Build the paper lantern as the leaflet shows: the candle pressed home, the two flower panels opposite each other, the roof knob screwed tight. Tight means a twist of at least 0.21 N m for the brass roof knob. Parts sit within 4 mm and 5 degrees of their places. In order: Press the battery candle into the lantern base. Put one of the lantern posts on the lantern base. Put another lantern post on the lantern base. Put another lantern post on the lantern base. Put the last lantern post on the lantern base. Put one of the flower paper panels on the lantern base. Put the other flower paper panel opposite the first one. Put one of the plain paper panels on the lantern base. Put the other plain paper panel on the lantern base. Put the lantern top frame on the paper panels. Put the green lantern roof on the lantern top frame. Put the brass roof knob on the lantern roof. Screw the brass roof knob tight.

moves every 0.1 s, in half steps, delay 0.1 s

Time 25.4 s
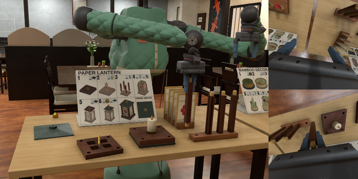C512 R556557526500600500404500473021e439480572 L646524598500600501404500472110e703520698

R397502469
R396502467e444508515
R395504469
R397502472
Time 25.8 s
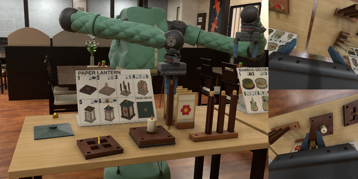C512 R535558519500600501404500473021e423481576 L647524599500600501404500472110e704520699

R397500472
R415502479
R435504483
R466508491e496508501
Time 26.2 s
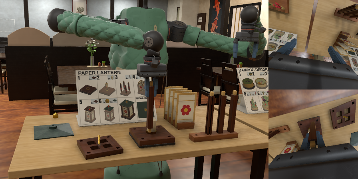C512 R515559514500600501404500473021e408483581 L646524598500600501404500472110e704521698

R485510496498500501500e509506496 Le494502489
R497508500
R498506501
R500496500
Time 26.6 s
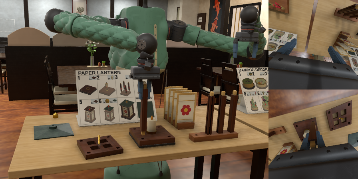C512 R510562512499600500404499473021e406483582 L646525599500600501404500472110e704521699

hold
hold
hold
hold
hold
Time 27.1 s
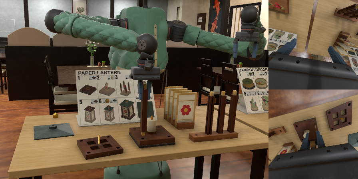C512 R510562512499600500404499473021e406483582 L646524598500600501404500472110e704520699

hold
R500498503
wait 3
R497508502
R497520502
